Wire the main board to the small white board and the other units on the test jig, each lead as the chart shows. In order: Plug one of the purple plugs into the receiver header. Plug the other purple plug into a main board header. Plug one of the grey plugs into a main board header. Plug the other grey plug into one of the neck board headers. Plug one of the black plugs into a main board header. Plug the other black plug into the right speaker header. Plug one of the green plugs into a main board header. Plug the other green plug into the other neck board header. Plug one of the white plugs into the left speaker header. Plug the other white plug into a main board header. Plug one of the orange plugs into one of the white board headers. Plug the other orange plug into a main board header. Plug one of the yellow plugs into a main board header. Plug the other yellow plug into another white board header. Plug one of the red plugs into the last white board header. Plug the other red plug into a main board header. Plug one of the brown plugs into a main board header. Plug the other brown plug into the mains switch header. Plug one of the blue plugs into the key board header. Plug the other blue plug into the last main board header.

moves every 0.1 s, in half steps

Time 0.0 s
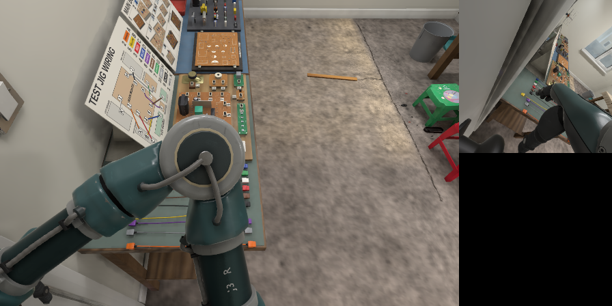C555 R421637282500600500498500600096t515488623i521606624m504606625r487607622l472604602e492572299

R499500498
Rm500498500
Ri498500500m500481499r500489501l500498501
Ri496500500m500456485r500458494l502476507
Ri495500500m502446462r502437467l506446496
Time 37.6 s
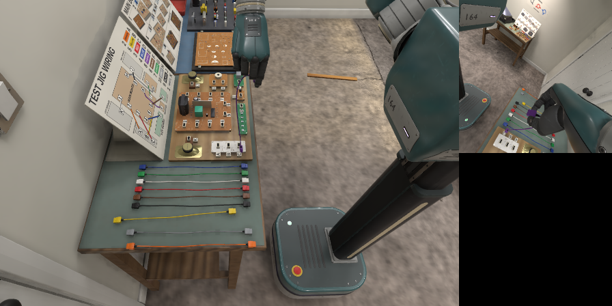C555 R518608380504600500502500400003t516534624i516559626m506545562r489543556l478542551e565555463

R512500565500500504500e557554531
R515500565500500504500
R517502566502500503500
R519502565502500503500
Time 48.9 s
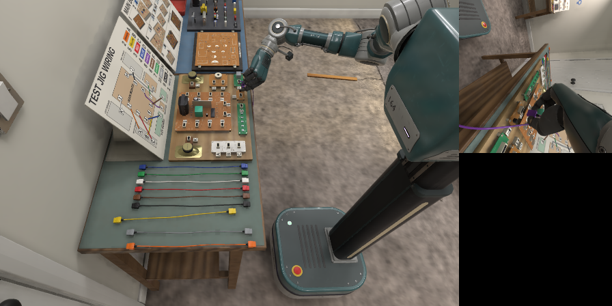C555 R517677449431572496507501400003t516534624i516559626m506545562r489543556l478542551e619634444

R492508486e486524483
R495506491
R497506495e491510492
hold
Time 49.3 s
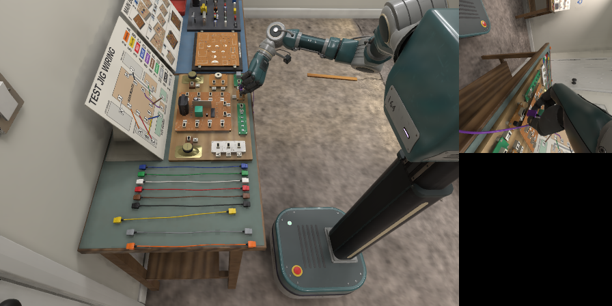C555 R515679448431572496507501400003t516535624i516559626m506545562r489543556l478542551e617638441

R501500497
hold
hold
hold
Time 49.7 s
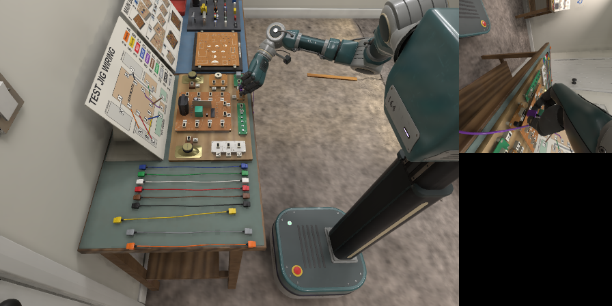C555 R515679448431572496507501400003t516535624i516559626m506545562r489543556l478542551e617638441

hold
hold
R502498499
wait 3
R502504499501500502500
R502508499503502505500
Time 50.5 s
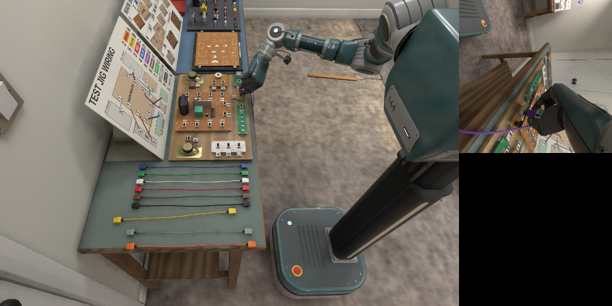C555 R515680448430571496507501400003t516535624i516559626m506545562r489543556l478542551e617638441

R501510497503504505500
R501506497503502505500
R501504497
hold
